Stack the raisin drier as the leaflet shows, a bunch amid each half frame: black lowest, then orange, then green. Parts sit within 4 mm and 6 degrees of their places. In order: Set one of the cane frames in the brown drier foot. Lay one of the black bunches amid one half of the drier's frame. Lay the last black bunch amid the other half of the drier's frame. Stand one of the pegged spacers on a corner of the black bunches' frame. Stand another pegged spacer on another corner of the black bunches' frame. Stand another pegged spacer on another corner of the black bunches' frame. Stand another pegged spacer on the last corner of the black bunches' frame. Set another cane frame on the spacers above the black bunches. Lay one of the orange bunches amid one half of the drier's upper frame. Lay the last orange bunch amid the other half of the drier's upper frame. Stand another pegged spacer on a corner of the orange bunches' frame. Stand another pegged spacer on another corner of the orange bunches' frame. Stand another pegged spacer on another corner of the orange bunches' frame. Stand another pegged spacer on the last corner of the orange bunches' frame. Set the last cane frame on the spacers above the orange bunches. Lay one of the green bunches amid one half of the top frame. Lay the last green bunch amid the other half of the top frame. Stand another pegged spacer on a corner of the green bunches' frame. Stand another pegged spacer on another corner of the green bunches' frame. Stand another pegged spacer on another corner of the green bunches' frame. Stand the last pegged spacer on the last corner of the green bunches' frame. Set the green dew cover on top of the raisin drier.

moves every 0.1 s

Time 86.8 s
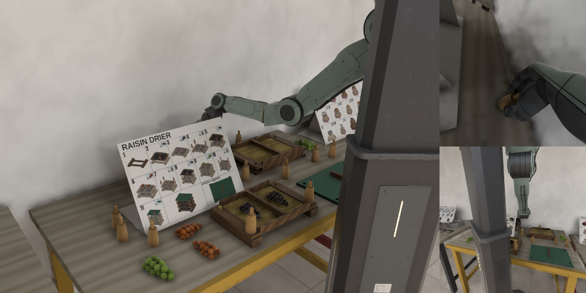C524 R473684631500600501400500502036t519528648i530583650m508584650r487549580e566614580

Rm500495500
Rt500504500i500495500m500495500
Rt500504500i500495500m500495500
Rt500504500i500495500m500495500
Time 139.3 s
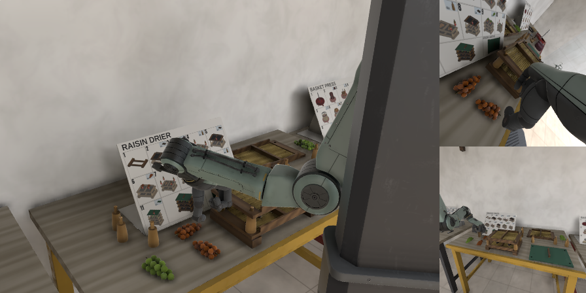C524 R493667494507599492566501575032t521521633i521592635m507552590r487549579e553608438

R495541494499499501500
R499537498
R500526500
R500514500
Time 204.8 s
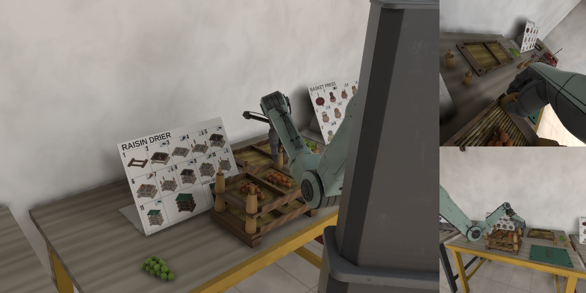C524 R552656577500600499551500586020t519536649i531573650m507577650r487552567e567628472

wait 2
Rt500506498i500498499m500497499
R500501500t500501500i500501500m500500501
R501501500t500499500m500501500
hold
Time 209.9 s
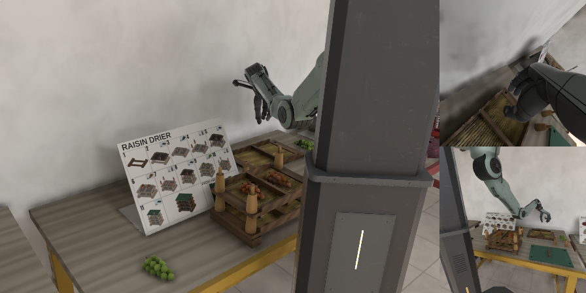C524 R548656676501600499557501582039t519527648i531584650m508585650r487548580e564613568

hold
hold
hold
hold
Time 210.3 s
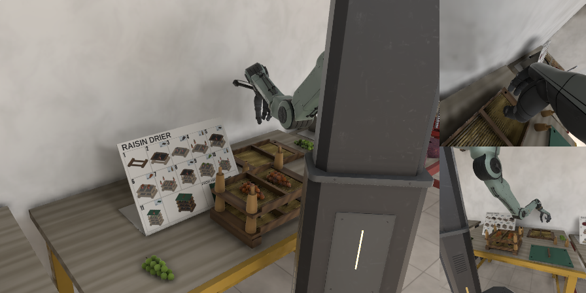C524 R549656676501600499557501582039t519527648i531584650m508585650r487548580e564613567

hold
R501507491500504500500 B500500500
R503516482500509500500
R505526473500513500500
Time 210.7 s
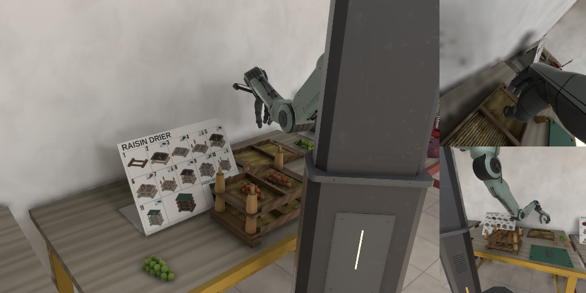C524 R550661671501600499565500576039t519527648i531584650m508585650r487548580e564615565

R506531467500516500500
R506534468500515500500
R505532475500512500500
R503525486500507500500
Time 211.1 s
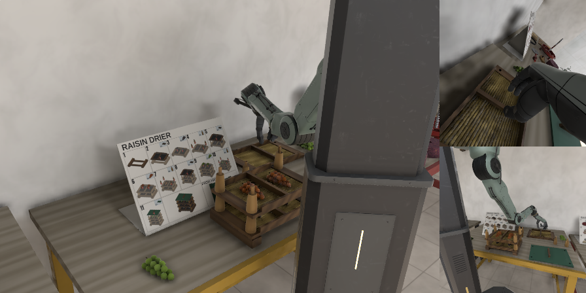C524 R552675658500600499579500562039t519527648i531584650m508585650r487548580e565622556

R501516496
R500508499
hold
hold
hold
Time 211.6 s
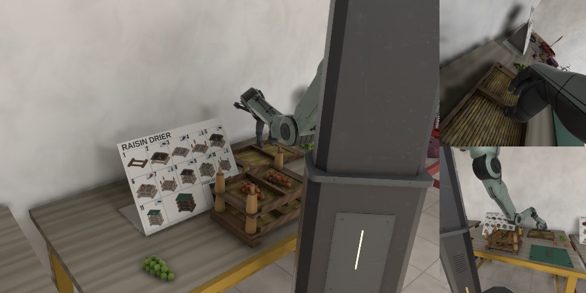C524 R552678658500600499579500561039t519527648i531584650m508585650r487548580e565622555

R501508500i500499500m500498500
R502516500499500499500t500504500i500496500m500495500
R501518499
R500515500i500497500
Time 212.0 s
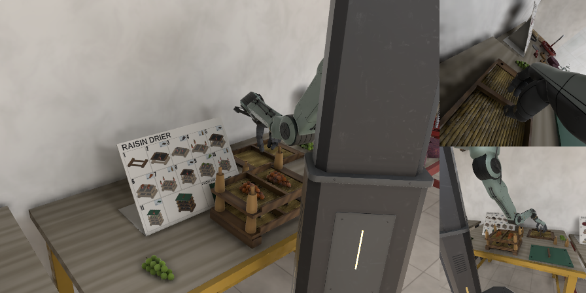C524 R553683658501600498579500561032t519530648i531581650m508581650r487548580e565622556

R500512499t500503500i500498500
R500509500t501502500m500498500
R500506500t500499500m499500500
R500504500t500499500
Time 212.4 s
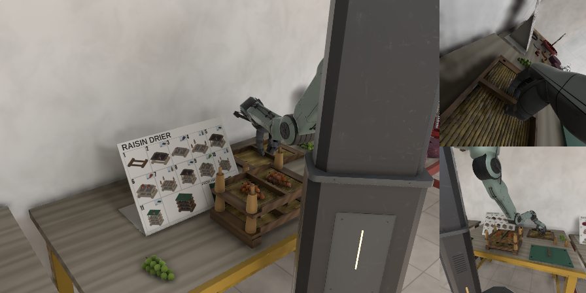C524 R553688658501600498579500561028t520532648i531579650m508579650r487548580e565622556

Rt500504500i499498500m500498500r500500499
Rt500500501i499500500m501500500r500500501
Rt500501500r500500501
Rt500499500i500501500
Rt500502500i501499500m500498500
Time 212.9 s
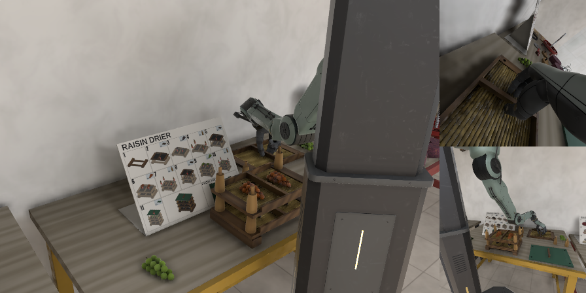C524 R553688658501600498579500561028t519533648i530579650m509579650r487548580e565622556

Rt500504500i501496500m500495500r500500499
Rt500504500
Rt500504500i500496500m500495500
Rt500504500i500496500m500495500
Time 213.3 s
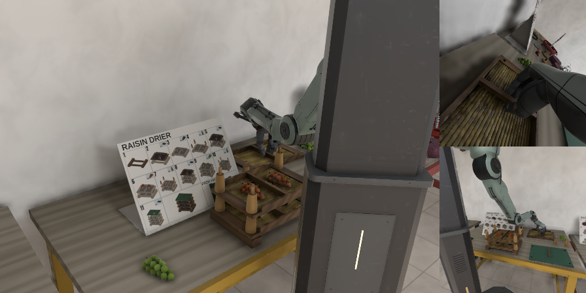C524 R553688658501600498579500561017t520537649i531575650m509573650r487548579e565622556

Rt500504500i500496500m500495500
Rt500504500i500495500m500495500
Rt500504500i500495500m500495500
Rt500499500i500495500m500499500
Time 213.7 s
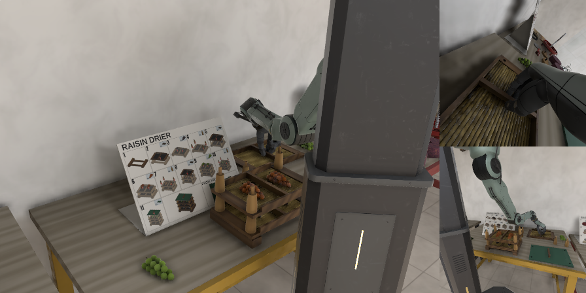C524 R553688658501600498579500561009t520540649i531569650m509569651r487548579e565622556

Ri500495500
Rt500506498i499499499m499496498
Rt501514496i498497498m499493497r500501497
Rt502520494i498494497m499491496r500500496
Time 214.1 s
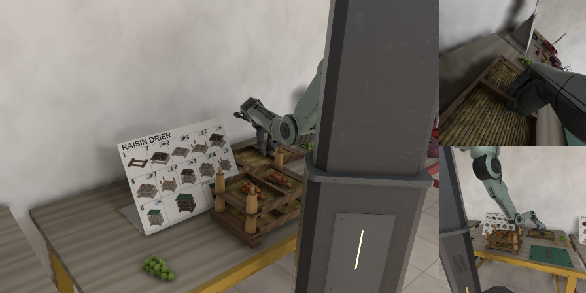C524 R553688658501600498579500561008t519541648i530568650m508568650r487549578e565622556

Ri499493497
Rm499491496r500500497
Rr500500497
Rr500500497
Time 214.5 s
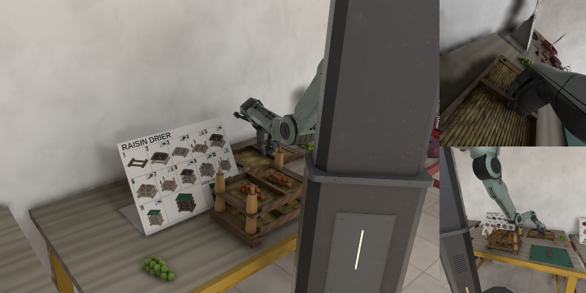C524 R553688658501600498579500561007t520542648i531568649m508568650r487549573e565622556

Rr500501497
Rr500501497
R500498500
R499489500r500501497
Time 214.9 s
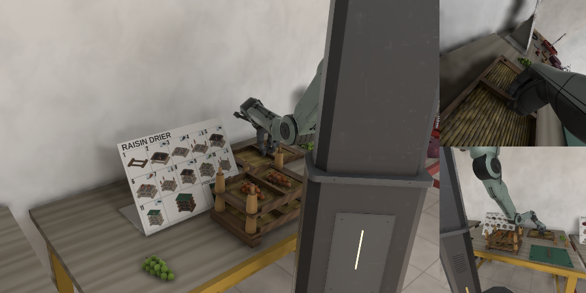C524 R553688657501600498579500561007t520542648i531568649m508568650r487550570e565622556

R498478500
R495465501501499500500
R492456501500498500500t501517495i498492498r500502499
R489451502500497500500
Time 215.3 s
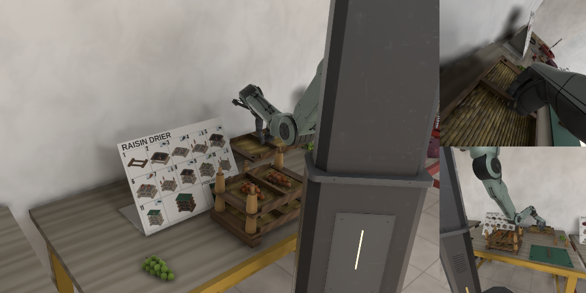C524 R550672658501600499578500563007t520542648i531568650m508568650r487552568e564622555

R488450503500497500500
R488450503499497500500
R488450502499497500500
R489451502500497500500
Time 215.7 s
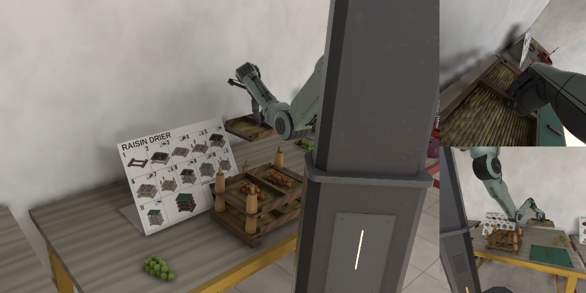C524 R545650659501600499575500566007t520542649i530568650m508568650r487552567e561619559

R490451502500497500500
R490454502
R490460502499498500500
R492473502
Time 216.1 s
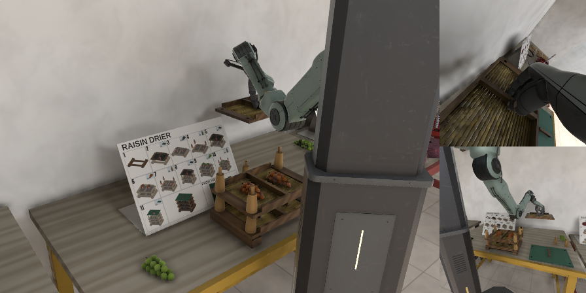C524 R540632660501600499573500569007t520542649i530568650m508568650r487552567e557613564

R495484501500499500500
R498493500
hold
R501499500
hold
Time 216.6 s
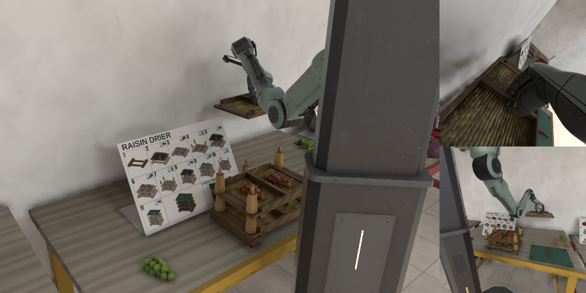C524 R540629660501600499572500569007t520542649i530568650m508568650r487552567e556611566

hold
B497500499
R500499500 B491500496
Rt500517494i499492497 B485500493
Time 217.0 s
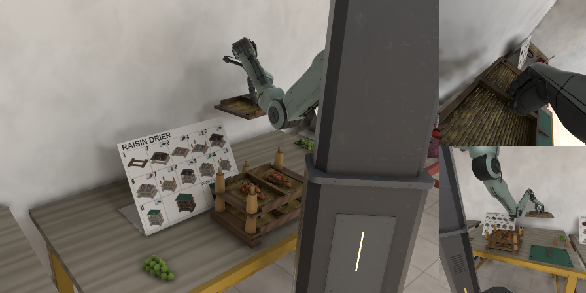C524 R540630658501600499573500569007t520542649i530568650m508568650r487552567e556611564

B479500490
B473500487
B467501484
B462501481
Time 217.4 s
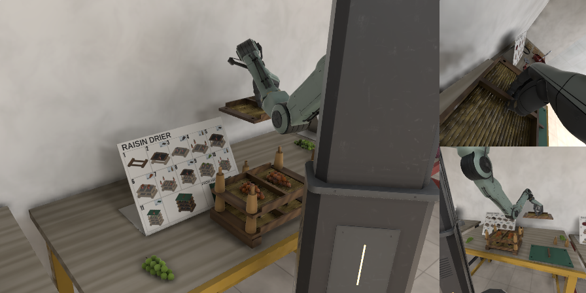C524 R546629647501600499575500566007t519542649i531568650m508568650r487552567e557611554

B457501481
B452501480
R500498499 B448501479
B445501477
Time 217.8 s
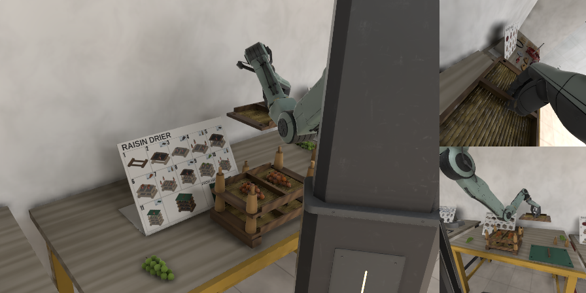C524 R554629627501600499579500561007t519542649i531568650m508568650r487552567e560611535

B442502476
B439502474
B438502475
R500499499 B436502475
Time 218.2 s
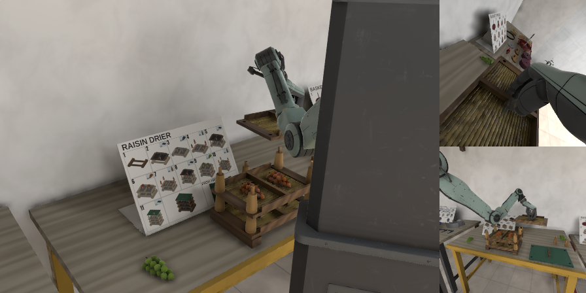C524 R563629603500600499584500554007t519542649i531568650m508568650r487552567e561611510

B435502475
B435502474
B436502474
B437502475
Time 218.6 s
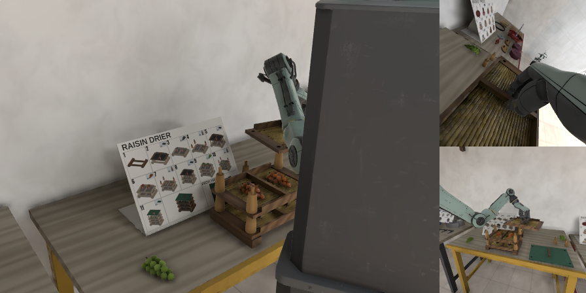C524 R569629576500600499588500547007t519542649i531568650m508568650r487552567e559611484

B439501476
B442501477
B445501476
B448501477
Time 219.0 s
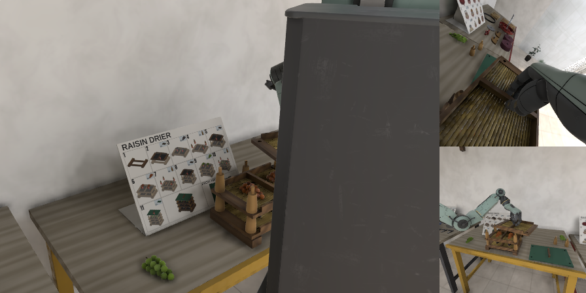C524 R573629551500600499591500541007t519542649i531568650m508568650r487552567e556611460

B452501480
B456501482
R499500501 B461501484
B466501487
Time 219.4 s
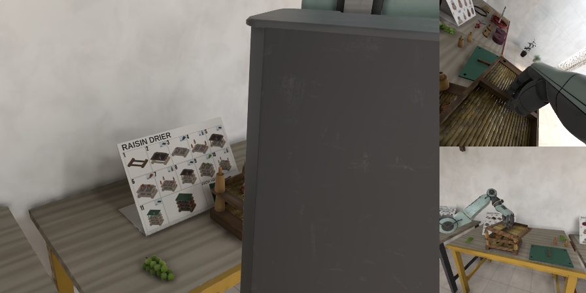C524 R574629533500600499593500536007t519542649i531568650m508568650r487552567e553611442

B472501489
B478500492
B484500494
B490500495
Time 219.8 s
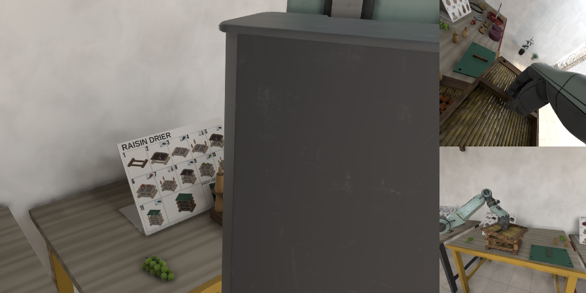C524 R574629525500600499594500534007t519542649i531568650m508568650r487552567e550611433

B496500497
hold
hold
R490500505500497500500
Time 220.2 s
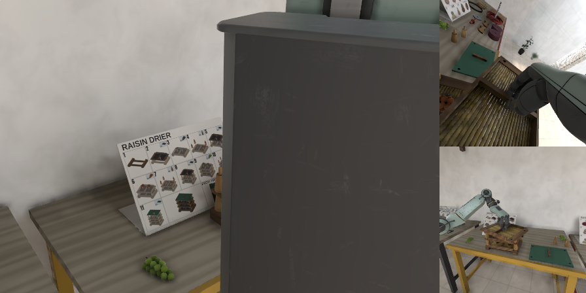C524 R574629525500600499594500534007t519542649i531568650m508568650r487552567e550611432

R477500510500494500500
R465500516500491499500
R456501521501489499500
R453502523501487499500
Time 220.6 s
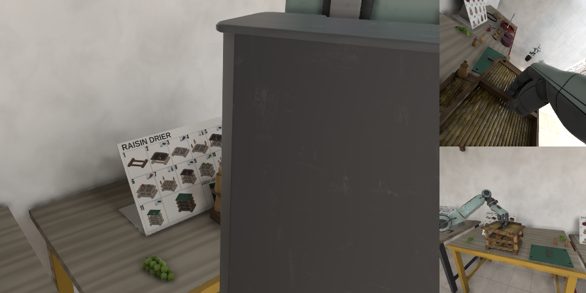C524 R558630533502600499588499547007t519542649i531568650m508568650r487552567e544609435

R454503523501487500500
R459504521501488500500
R466505517501490500500
R478509511501494500500
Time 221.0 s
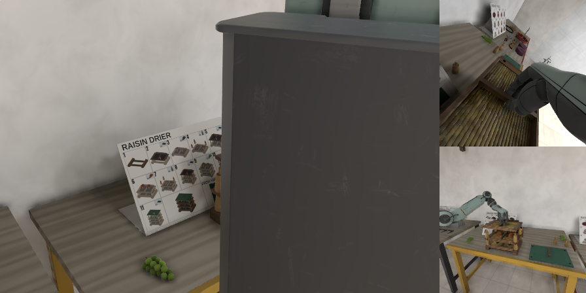C524 R541632541503600500579498561007t519542649i531568650m508568650r487552567e537604438

R488512506501497500500
R495511502
R499507500
R501502500
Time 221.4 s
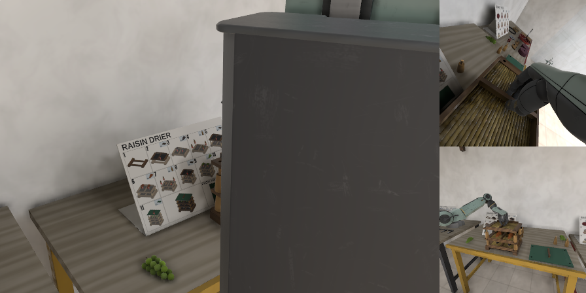C524 R539637542503600500578498562007t519542649i531568650m508568650r487552567e536604437

hold
hold
hold
R500500500500499500500
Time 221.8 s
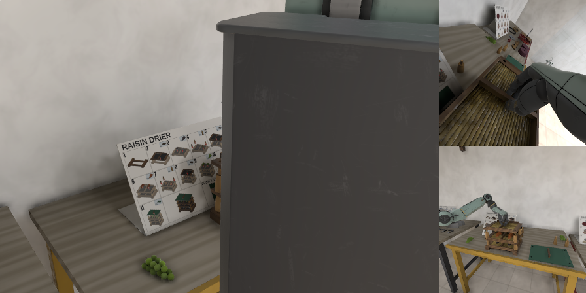C524 R539637542503600500578498562007t519542649i531568650m508568650r487552567e536604437

R500502500
R501504500
R501505500
R500505499
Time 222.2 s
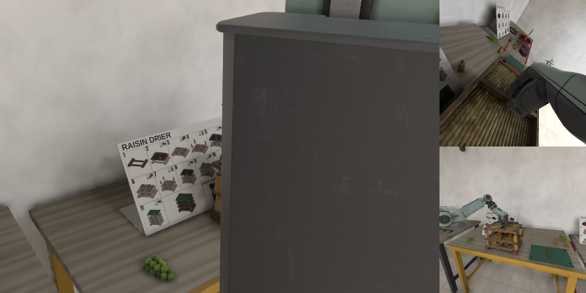C524 R539639543503600500578498563007t519542649i531568650m508568650r487552567e536605437

R500505499t500516495i498492497
R500505499
R500506500
R500506500
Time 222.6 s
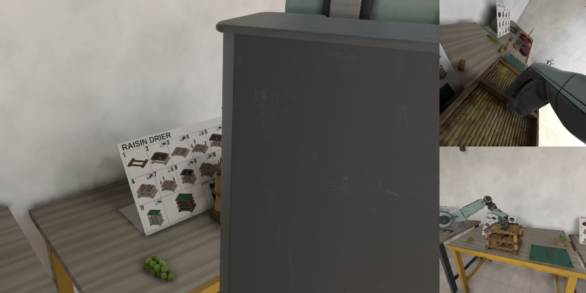C524 R539642542503600500578498563007t519542649i530568650m508568650r487552567e536606436

R501505500
R501504500
R500505500
R500505499
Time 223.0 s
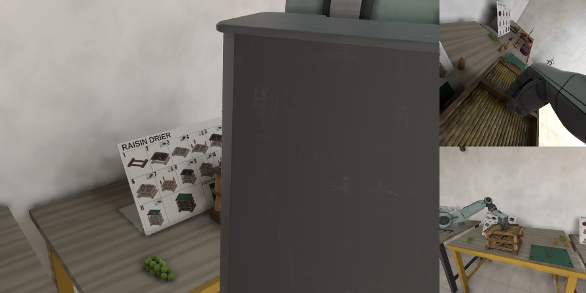C524 R539644542503600500578498563007t519542649i530568650m508568650r487552567e536606436

R500505499
R500505500
hold
hold
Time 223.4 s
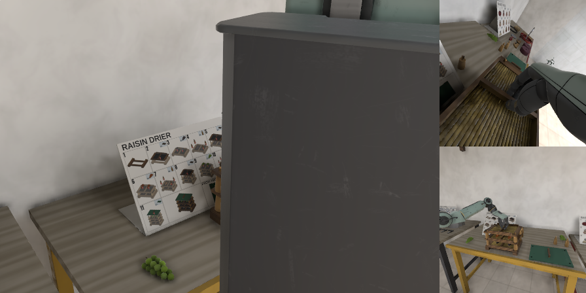C524 R539645542503600501578497563007t519542649i530568650m508567650r487552567e536606436

Rt500508498i500496499m500495498
R500502500t500501500i500500501m500499500
Rt500499500i500501500m500501500
R500502500
R499501500t500500499i500501499m500501499
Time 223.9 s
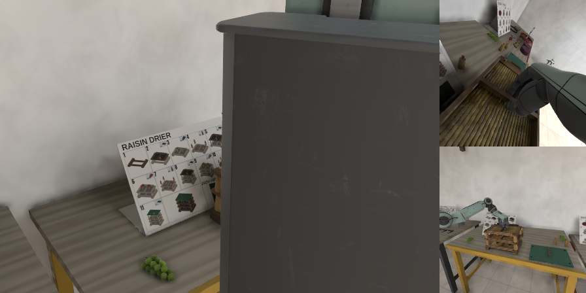C524 R539645542503600500578498563010t518540649i530569650m508569650r487552567e536606436

Rt500499500i500502500m500501500
Rt500496500i500506500m500506500r500500501
R500499500t501492500i500509500m500511500r500498505
R500495500t501492500i500509500m500510500r500499506
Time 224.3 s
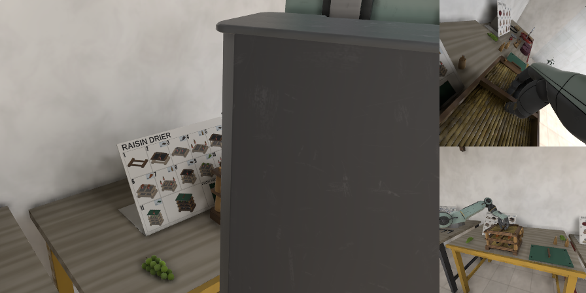C524 R539645542503600500578498563024t519534649i530577650m508577650r487551571e536606436

R500492500t501496500r500499506
R500492500r500499506
R500495500r500498505
R501497500r500498504
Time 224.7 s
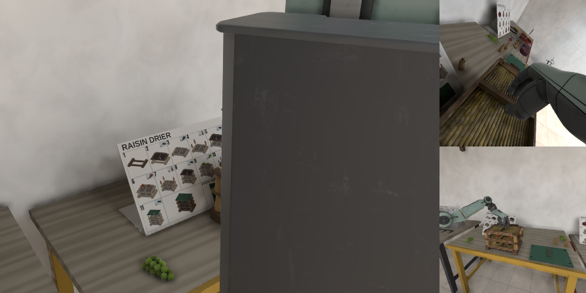C524 R539642542503600501578498563030t519532649i530580650m508581650r487549578e536606436

hold
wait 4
R499500499
hold
hold
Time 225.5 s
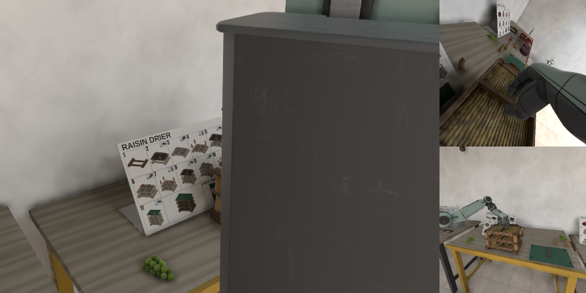C524 R539642542503600500578498563030t519532649i530580650m508581650r487548579e536606436

hold
Rt500499500i500502500m500499499
Rt500489502i499513503m499490493
Rt499474502i496528502m499478474
Rt501467500i492535499m499476457
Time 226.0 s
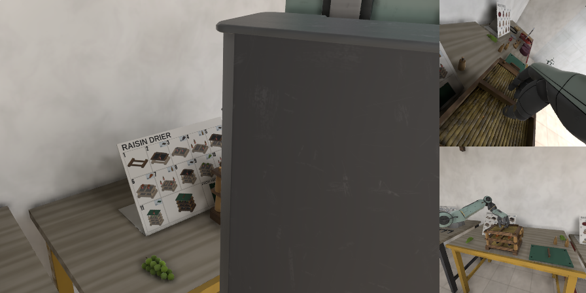C524 R539642542503600500578498563043t519520651i529595653m508568639r487548579e536606436

R499500500t501468497i492528496m500486455
Rt501479497i494516497m501494473
R500500500i497507498m501497489
Rm501499493
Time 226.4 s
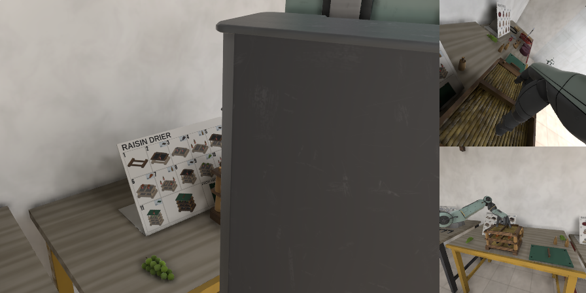C524 R539642542503600500578498563082t520488648i521625649m507552595r487548579e536606436

hold
R497496498t499503501i499497501
R492488493t499507501i499493501
R483483485499499500500t500510501i500490501
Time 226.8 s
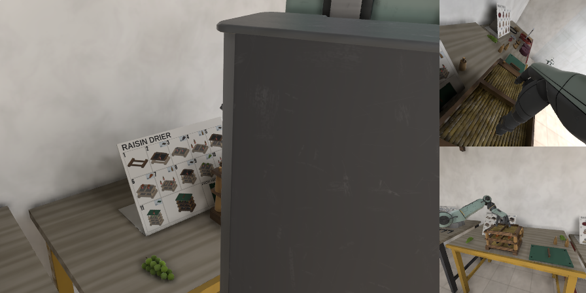C524 R537640541503600501578498563077t519491648i519621650m508553590r487548579e535606435

R472484476498498500500t500511500i500490500
R464488471498498499500t500510500i500491500
R461492468497498499500t500510500i500490500
R460495466497497499500t500510499i500490498
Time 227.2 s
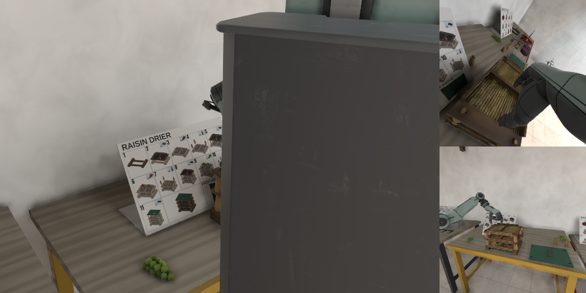C524 R523634529503600499576498565057t519504649i520608650m508552590r487548579e529610430

R460499465497497499500t500510494i500489492
R460502465497498499500t501510488i500494494
R460505466496498499500t500503496i500496492
R460508467496498499500i500497494
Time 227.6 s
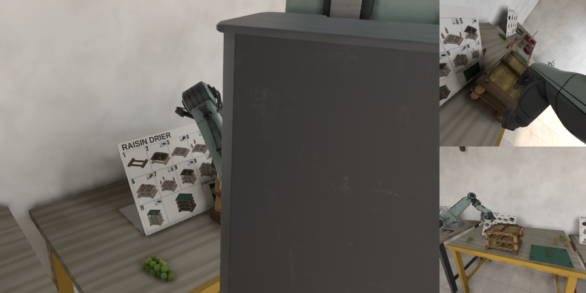C524 R506634514505600495573499568039t520517640i520596642m508552590r487548579e521614422

R460510468497498499500t500502496
R459514468497497499500t500505495i500499502
R460516467497497499500t500501497i500501500
R462519467497498499500t500500498i500500499
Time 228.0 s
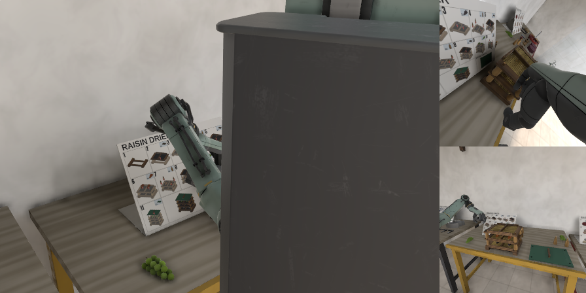C524 R488640499507599492571500571035t520519638i520594640m508552590r487548579e514617414

R464522468498498499500
R465524469498498500500
R467525471497498500500
R469528473497498499500
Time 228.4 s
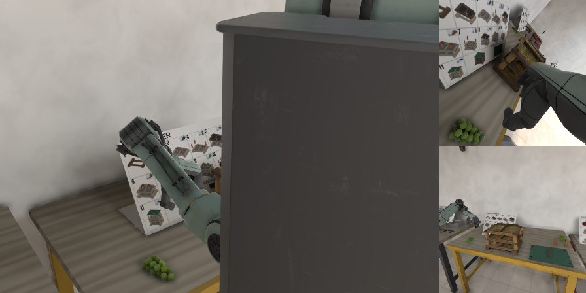C524 R472651486509599489569502573035t520519636i520594638m508552590r487548579e509619406

R469531475498498499500
R472536477499498500500
R476540480499498500500
R483543485
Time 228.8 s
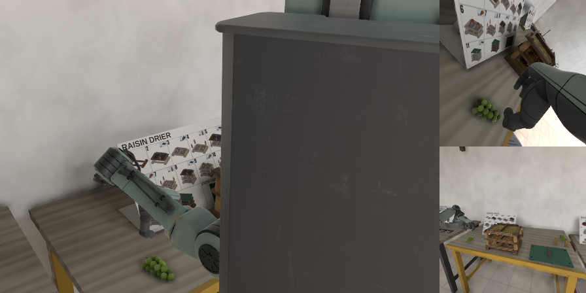C524 R460666475511599487567502575035t520519636i520594638m508552590r487548579e504619401

R489541492499500501500
R494534497
R497521499
R500511500
